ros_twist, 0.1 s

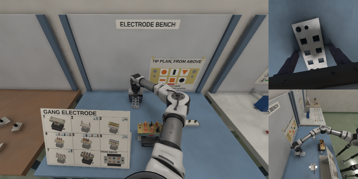R 843 176 14, 0 0 -100, 23 -97 0, 82. Base. Camera 253 23 630, 75 21 -63, 27 -96 0

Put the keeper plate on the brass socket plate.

twist: {linear: {x: 0.000, y: 0.000, z: 0.000}, angular: {x: 0.00, y: 0.00, z: 0.00}}
gripper: {position: 0.042}
cmd_vel: {linear: {x: 0.000, y: 0.000}, angular: {z: 0.00}}
